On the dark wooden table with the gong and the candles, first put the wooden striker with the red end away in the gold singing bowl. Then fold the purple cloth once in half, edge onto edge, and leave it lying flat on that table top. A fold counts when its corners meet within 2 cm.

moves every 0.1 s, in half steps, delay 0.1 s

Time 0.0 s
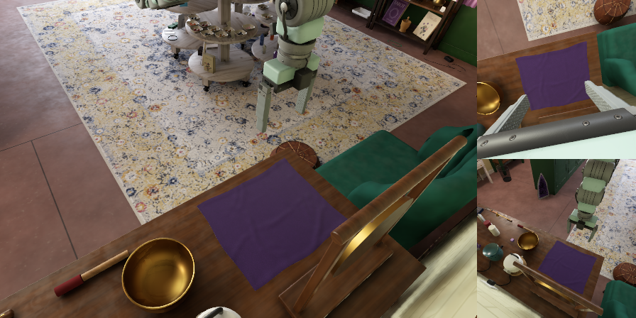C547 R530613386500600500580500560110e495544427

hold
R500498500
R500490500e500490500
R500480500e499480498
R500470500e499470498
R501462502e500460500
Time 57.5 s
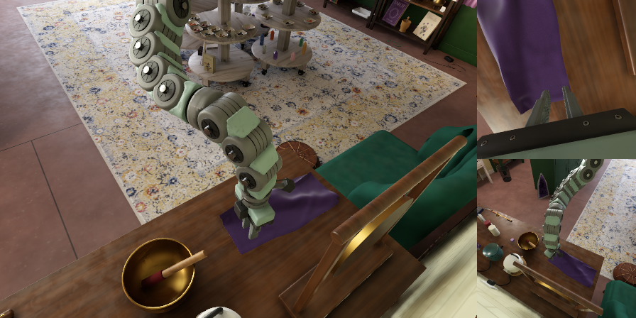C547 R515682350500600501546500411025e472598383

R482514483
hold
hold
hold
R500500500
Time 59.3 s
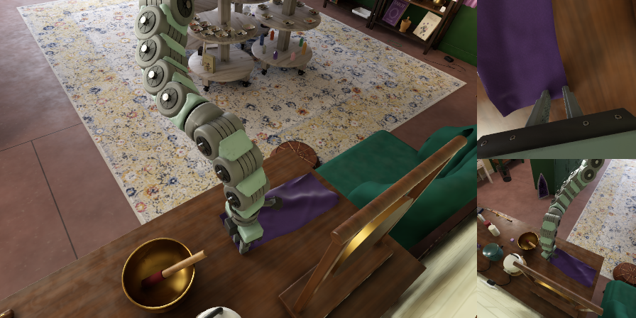C547 R511694346500600500546500411025e474602383

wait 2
R498504501500502500490
R498504501500502500490
R496504501501500502490
R497506503
hold
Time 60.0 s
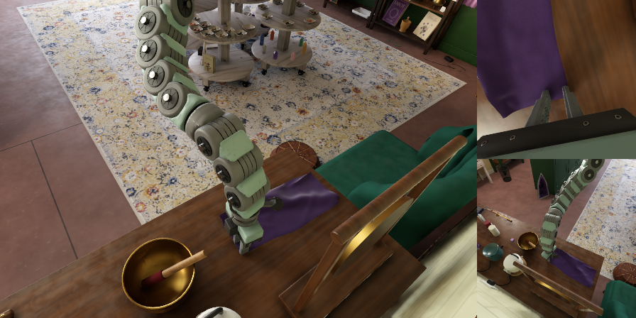C547 R511694346500600500546500411025e474602383

R497504503502500499491
R497506503502500499492
R497506503500500500492
R497506503500500500492
hold
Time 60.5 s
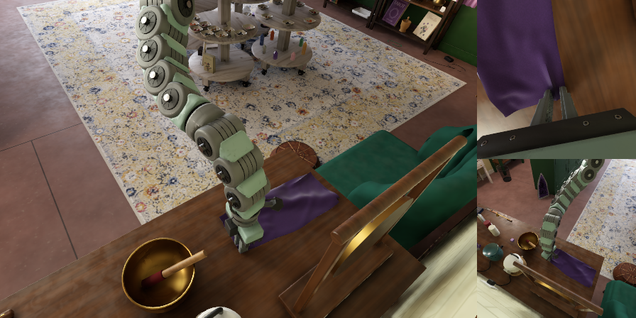C547 R511694346500600500546500411016e474602383

hold
R497506503501502502495
hold
hold
hold
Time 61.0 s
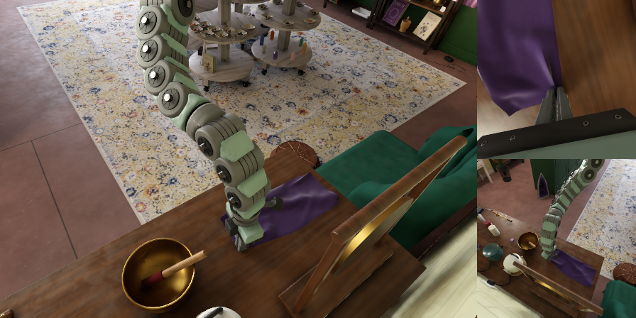C547 R511694346500600500546500411006e474602383

hold
hold
hold
R508504510500486500500
R516502516500472500500
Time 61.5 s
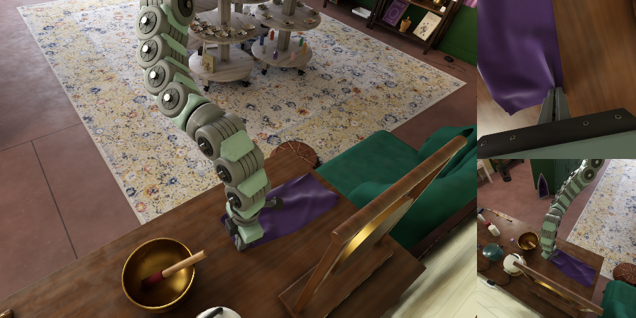C547 R511694346500600500546500411002e474602383

R520500523502468499500
R520500523502468499500
R520500521502468499500
R520500521499468498500
R518500521499468498500
